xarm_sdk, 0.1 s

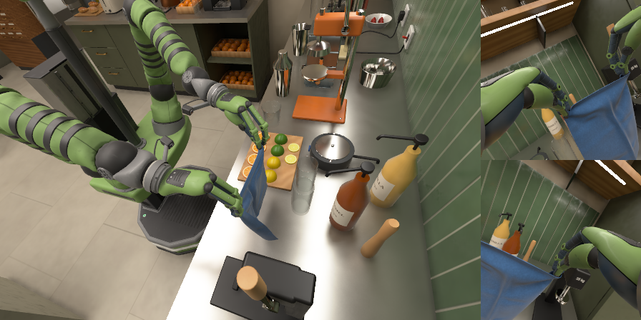R 686 -359 275, 59 3 -81, 81 -10 58, 0, tips 14 36 146, 23 45 144, 6 47 144. L 687 -168 275, 60 -29 -74, -70 25 -67, 0, tips 15 -34 146, 24 -44 144, 6 -43 144. Camera 828 -546 707, -30 56 -77, 94 32 -14
right.set_servo_cartesian([686.5, -359.1, 274.6, 144.2, -4.7, 86.6])
right.set_gripper_position(0)
right.move_thumb(13.8, 35.9, 145.6)
right.move_index(23.5, 45.1, 144.1)
right.move_middle(5.7, 46.6, 144.0)
left.set_servo_cartesian([686.7, -167.7, 275.2, -138.0, -2.9, -112.4])
left.set_gripper_position(0)
left.move_thumb(15.1, -33.9, 145.8)
left.move_index(24.3, -44.0, 144.3)
left.move_middle(5.5, -42.9, 144.2)

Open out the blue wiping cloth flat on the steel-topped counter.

right.set_servo_cartesian([687.2, -358.6, 273.9, 145.3, -4.8, 83.6])
right.move_thumb(15.9, 52.3, 143.7)
right.move_index(20.7, 35.9, 139.6)
right.move_middle(5.5, 40.7, 140.8)
left.set_servo_cartesian([687.0, -168.0, 275.3, -138.1, -2.9, -113.4])
left.set_gripper_position(2)
left.move_thumb(16.4, -49.6, 144.0)
left.move_index(20.8, -34.2, 139.5)
left.move_middle(5.4, -37.4, 141.4)
